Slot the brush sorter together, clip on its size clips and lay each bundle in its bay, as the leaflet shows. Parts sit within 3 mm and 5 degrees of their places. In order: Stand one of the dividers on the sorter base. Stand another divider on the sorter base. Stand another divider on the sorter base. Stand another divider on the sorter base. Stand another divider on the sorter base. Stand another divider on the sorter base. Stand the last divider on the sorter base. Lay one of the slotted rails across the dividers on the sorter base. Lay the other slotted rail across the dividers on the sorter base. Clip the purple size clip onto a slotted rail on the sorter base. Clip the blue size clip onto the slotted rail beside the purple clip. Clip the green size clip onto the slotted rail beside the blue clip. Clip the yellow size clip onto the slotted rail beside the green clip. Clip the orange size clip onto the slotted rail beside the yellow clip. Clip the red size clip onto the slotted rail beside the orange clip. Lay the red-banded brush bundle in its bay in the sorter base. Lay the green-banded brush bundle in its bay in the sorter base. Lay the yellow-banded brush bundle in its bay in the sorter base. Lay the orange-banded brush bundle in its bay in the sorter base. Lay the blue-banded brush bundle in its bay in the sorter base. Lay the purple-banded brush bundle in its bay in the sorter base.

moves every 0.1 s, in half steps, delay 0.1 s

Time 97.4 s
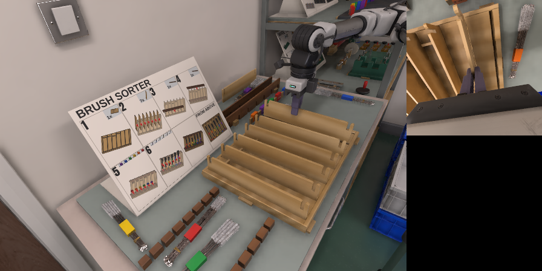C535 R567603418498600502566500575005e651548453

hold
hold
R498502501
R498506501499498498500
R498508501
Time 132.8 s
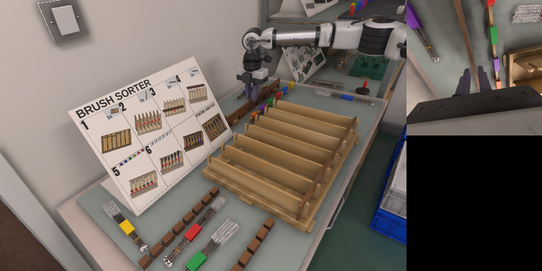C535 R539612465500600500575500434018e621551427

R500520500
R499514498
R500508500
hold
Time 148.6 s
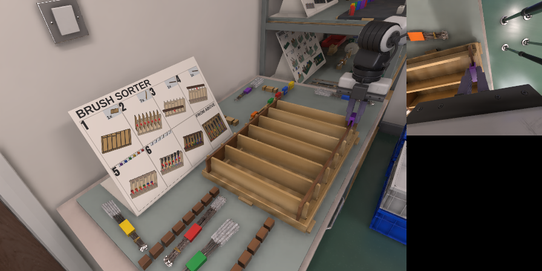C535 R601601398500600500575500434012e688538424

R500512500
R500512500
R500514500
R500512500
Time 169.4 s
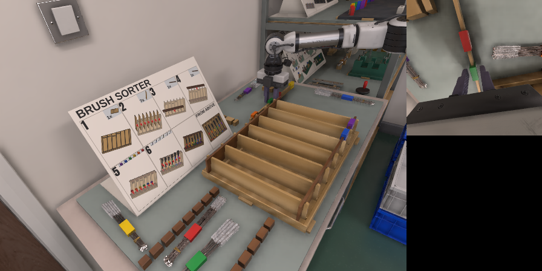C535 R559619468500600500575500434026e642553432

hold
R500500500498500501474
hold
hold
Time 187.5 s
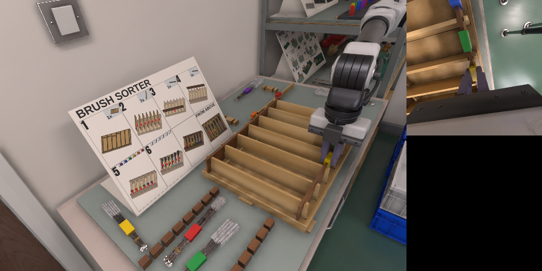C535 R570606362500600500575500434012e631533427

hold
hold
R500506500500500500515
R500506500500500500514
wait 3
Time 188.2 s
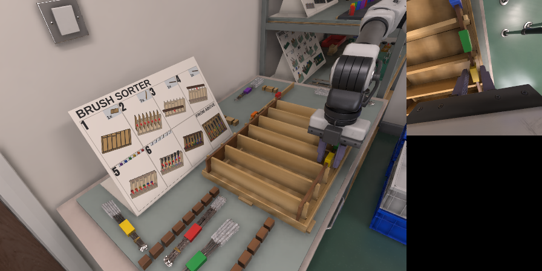C535 R570607362500600500575500434026e631533427

hold
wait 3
R500478500
R498458504
R493450519
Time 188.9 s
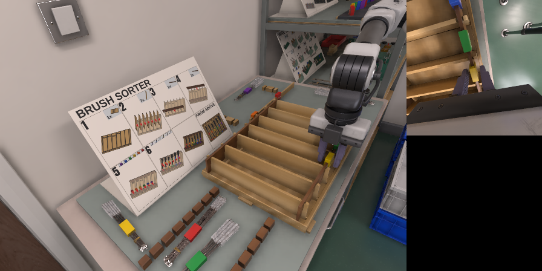C535 R570605362500600500575500434026e631532427

R486454542
R474472565
R466490586
R462500597
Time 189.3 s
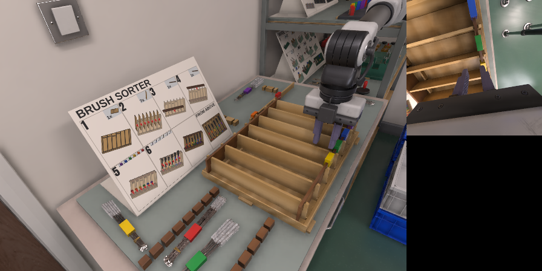C535 R567596370500600500575500434026e636530428

R462502600
R462500600
R461500598
R462500600
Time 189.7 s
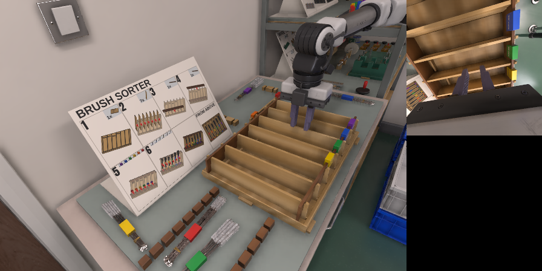C535 R559596391500600499575499434026e640533429

R461500598
R461498598
R462498600
R462498600
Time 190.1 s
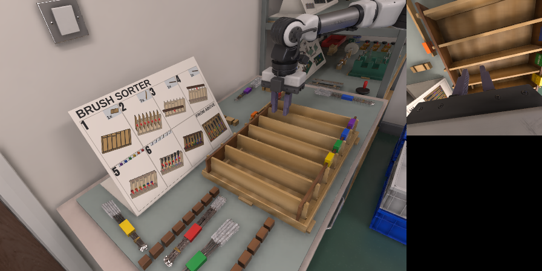C535 R549596415501600499575499434026e638536430

R461500598
R461504595
R463512588
R473534566503500503500
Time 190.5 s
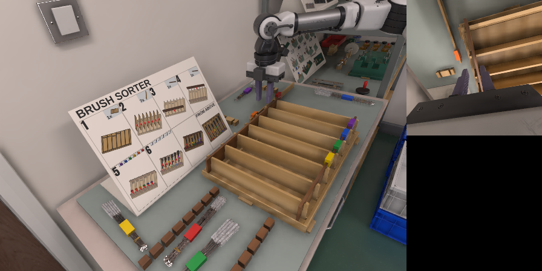C535 R542596433501600499575499434026e632538429

R483556541
R490560519
R494552505
R499538498
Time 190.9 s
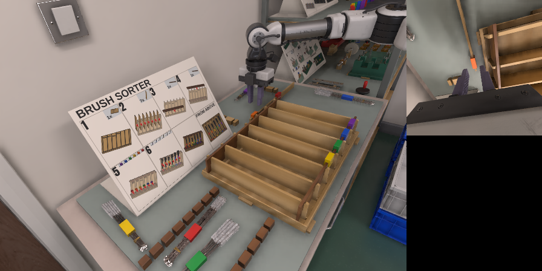C535 R538605444500600500575500434026e628545429

R499526498
R500514500
hold
hold
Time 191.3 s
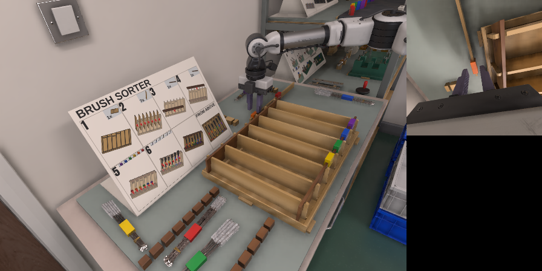C535 R538612444499600500575501434026e628548429

hold
R500508500
R498518501500500497500
R498526501
R500528500
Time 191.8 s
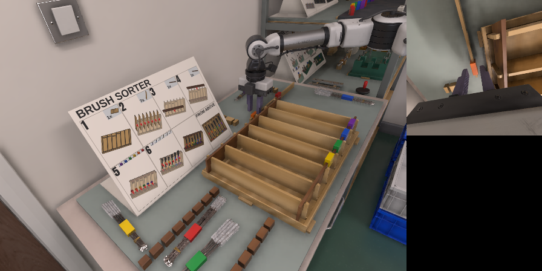C535 R538613444500600500575500434026e627548429

R500524500
R501518502
R500510500
hold
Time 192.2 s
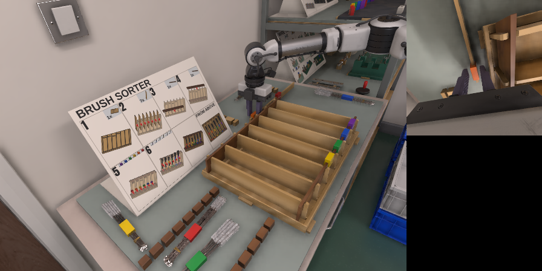C535 R538618444501600500575500434026e626551429

hold
R500500500500500500474
hold
hold
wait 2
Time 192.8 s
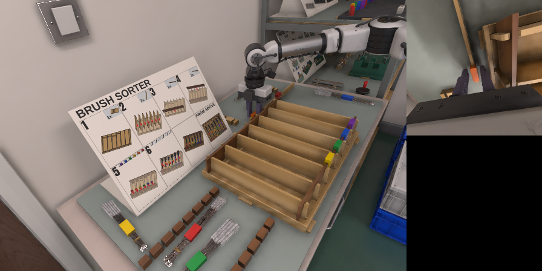C535 R538619444501600500575500434021e626551429

hold
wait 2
R500488500
R500476500
R500462500
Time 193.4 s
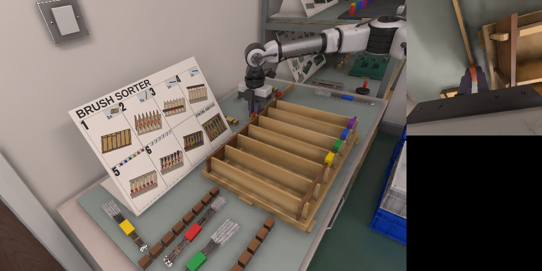C535 R538617444501600500575500434012e627550429

R500452500
R499442498
R500434497
R502426490
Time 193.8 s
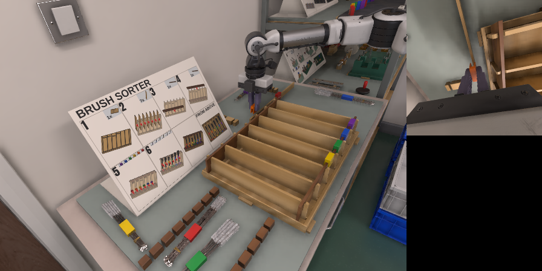C535 R538608444500600500575500434012e627546429

R506424476
R512450447
R520478419
R522496404
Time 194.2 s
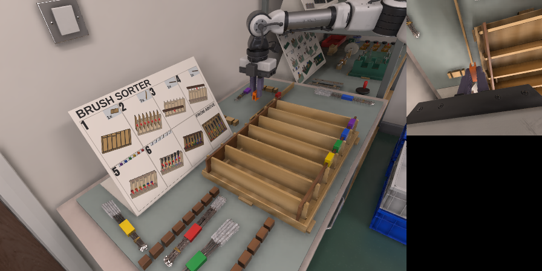C535 R540594435500600501575500434012e631537428

R521500399
R524502400
R524502400
R524502400
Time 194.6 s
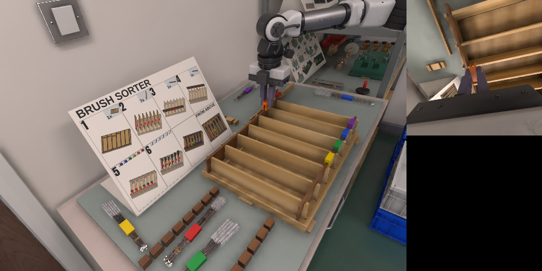C535 R544594417500600501575500434012e634535428

R521502399
R521502399
R522500401e485496495
R522500401
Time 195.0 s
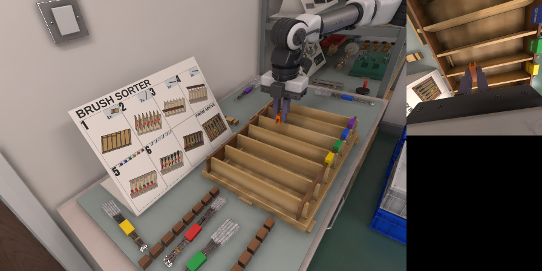C535 R549594395500600501575500434012e633532428

R521500399
R519500401
R521502402
R522502409
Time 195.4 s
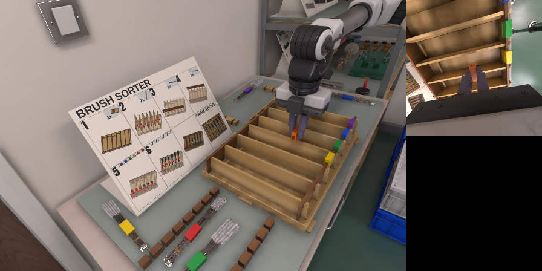C535 R554594372500600501575500434012e625530424

R520502419
R517502432
R514504443
R508514458
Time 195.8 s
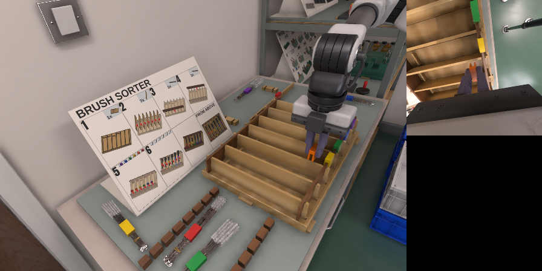C535 R558595355500600501575500434012e618527421

R505524472
R501524486
R500516494
R502508499
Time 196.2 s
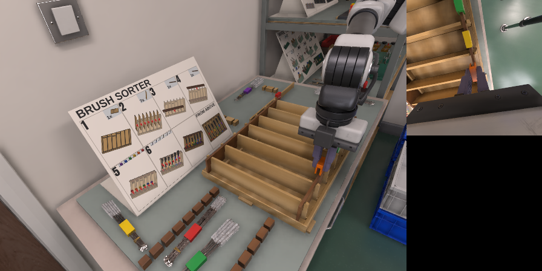C535 R559598350501600501575500434012e614528420

hold
hold
hold
R500502503
R500504503
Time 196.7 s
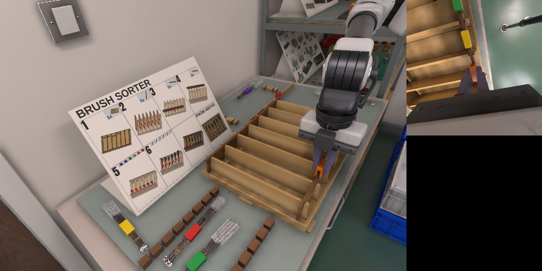C535 R559600350501600500575500434012e614529420

R501506502
R500508500
R500508500
R500510500
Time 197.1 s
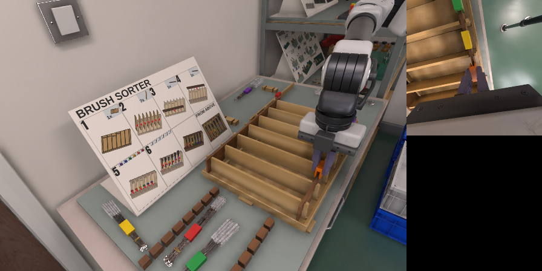C535 R559601350501600500575500434012e614530420

R500512500
R500512500
R500512500
R500514500
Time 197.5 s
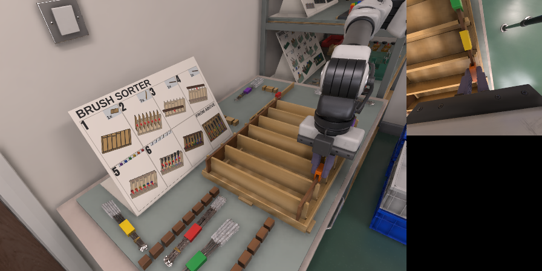C535 R559603350501600500575500434012e614531420

R500514500
R500510500
R500508500
R500506500
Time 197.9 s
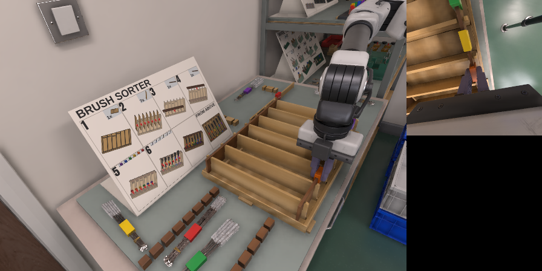C535 R559606350501600500575500434012e613532420

hold
hold
R500504500502500499514
hold
hold
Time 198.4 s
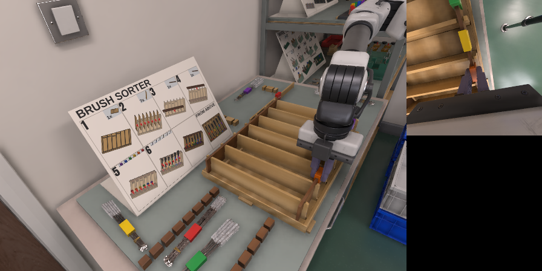C535 R559606350501600501575500434012e613532420

hold
hold
R500500500
hold
hold
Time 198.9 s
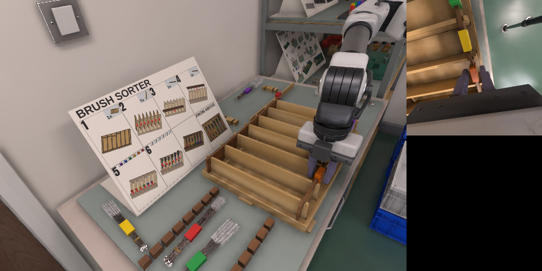C535 R559607350501600501575500434026e613532420

R500480500
R500460503
R502452520
R503454543
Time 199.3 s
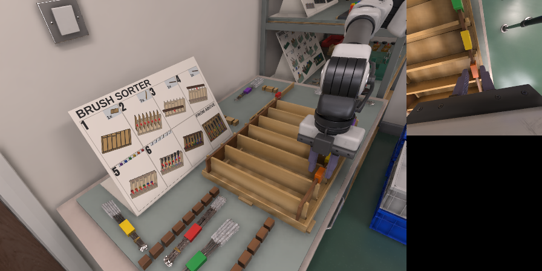C535 R559601351501600501575500434026e614530420

R504470568
R505490588
R506500598
R507500603
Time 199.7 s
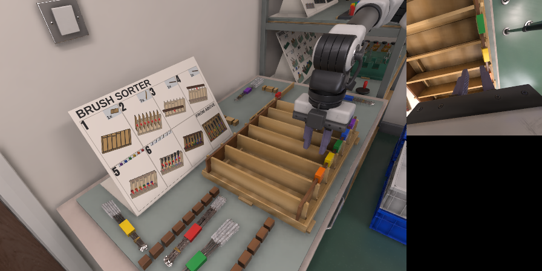C535 R560596366501600501575500434026e625529424

R509498604
R510498603501500502500
R510500603
R509500604
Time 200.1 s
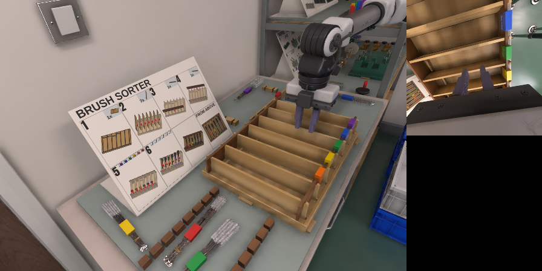C535 R562596388500600501575500434026e641532429

R509500604500500500500
R510500603
R510502603
R509502604
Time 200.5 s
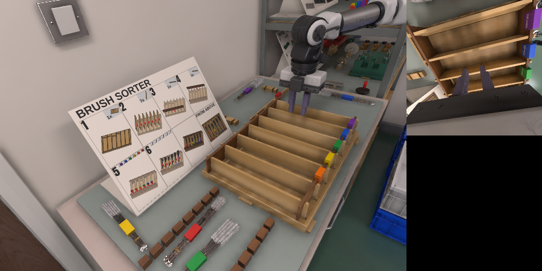C535 R564596410500600500575500434026e651534430

R507500605
R507498605
R509498604
R509500604
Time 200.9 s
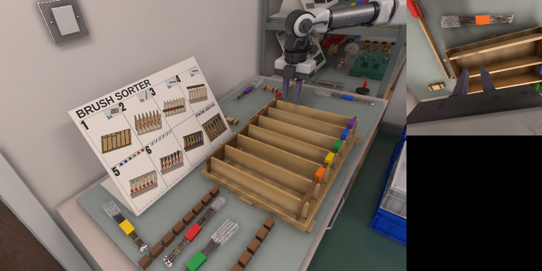C535 R566596436500600500575500434026e656537431

R509500604
R509500604
R507500603
R507502603
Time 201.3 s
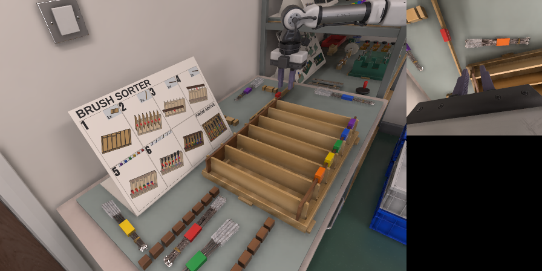C535 R568596455500600500575500434026e655539431

R506506601
R506514595
R505534570501500502500
R503554543
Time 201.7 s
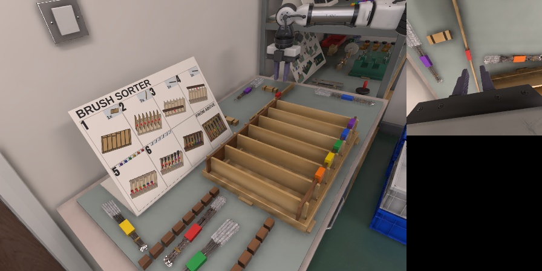C535 R570599477500600500575500434026e648543432

R500558518
R498550504
R499536498
R500526500
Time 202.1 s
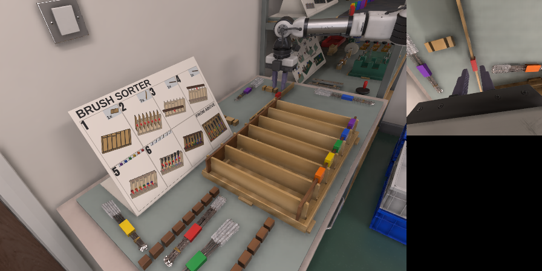C535 R570609479500600500575500434026e647548432

R500514500
hold
hold
R498508501
R498518501
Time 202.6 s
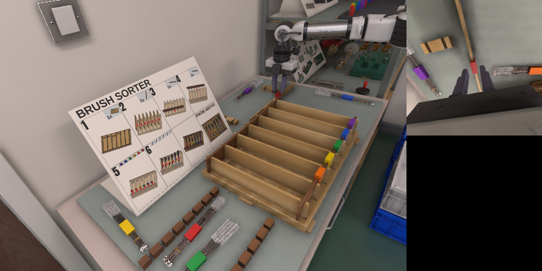C535 R570612479500600500575501434026e647550433

R498526501499500498500
R500526500
R500522500
R500518500
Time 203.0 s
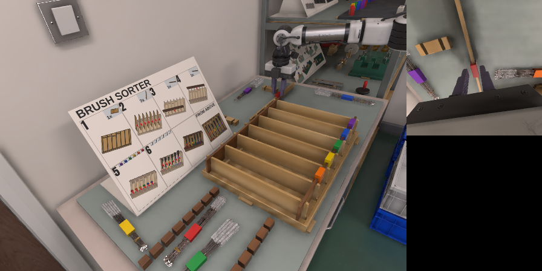C535 R569616480500600500575500434026e646552433

hold
hold
R500500500500500500474
hold
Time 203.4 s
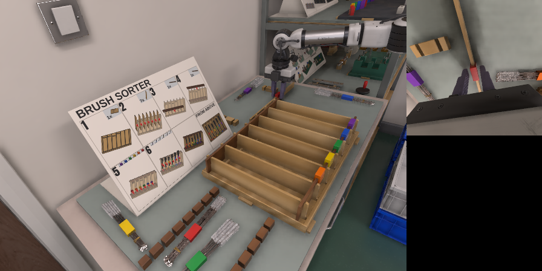C535 R569619480500600500575500434026e646553433

hold
hold
hold
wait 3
R498488501
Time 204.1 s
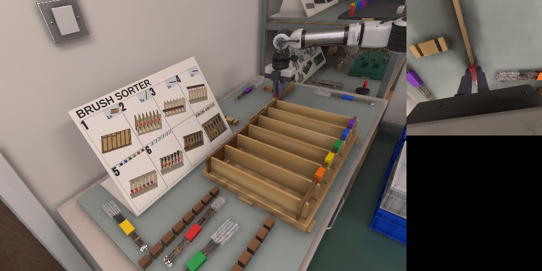C535 R570619480500600500575500434012e646553433

R498474501
R498460501
R498450501
R500440500
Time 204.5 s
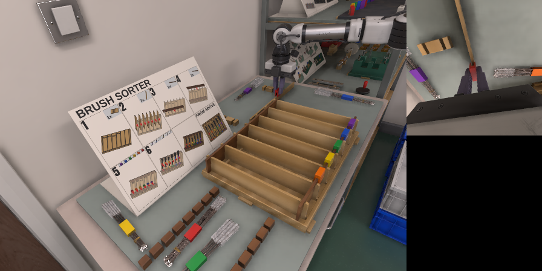C535 R569613480500600500575500434012e646551433

R502432499
R499426487
R496428469
R491452438
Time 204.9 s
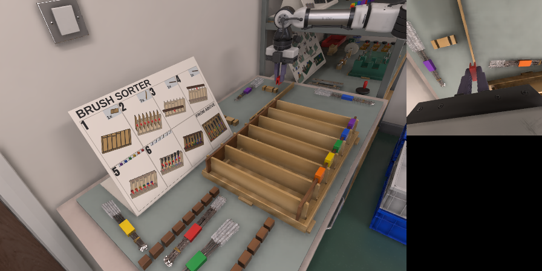C535 R569596477500600500575500434012e647542432

R489482414
R485498401
R484502394
R484502394
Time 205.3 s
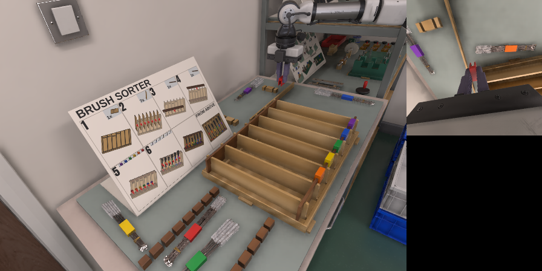C535 R567594460500600501575500434012e652539431

R484500394
R484502397
R484502397
R484502397e489500499
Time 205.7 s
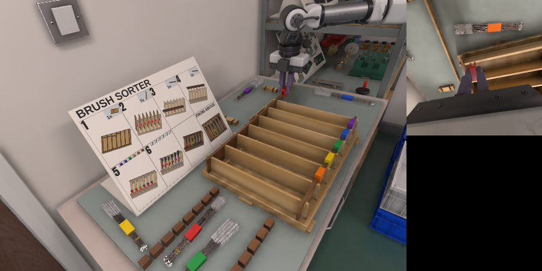C535 R563594437500600501575500434012e654537431

R484500397
R484500397
R483500398
R484502400
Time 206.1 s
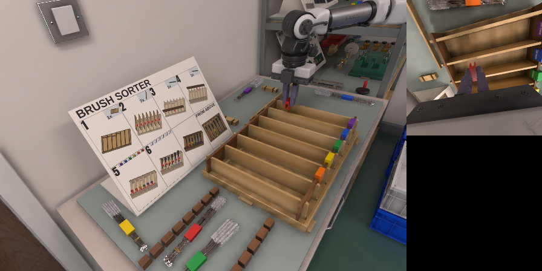C535 R560594413500600500575500434012e648535430

R484500400
R484500397
R484500397
R483500398
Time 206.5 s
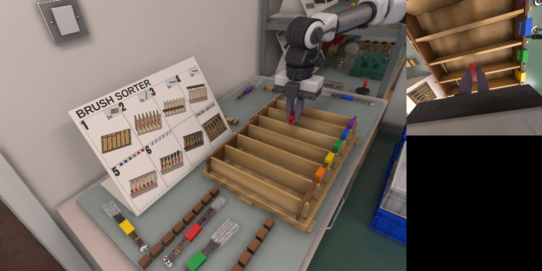C535 R557594394500600500575500434012e641533429

R483500398
R484500397
R486500396
R487500397
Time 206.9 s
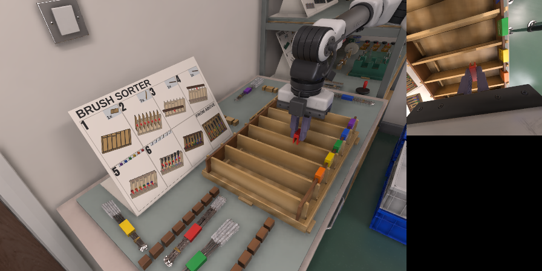C535 R553594372500600500575500434012e628530425

R487500403
R486500408
R487500416
R489502424
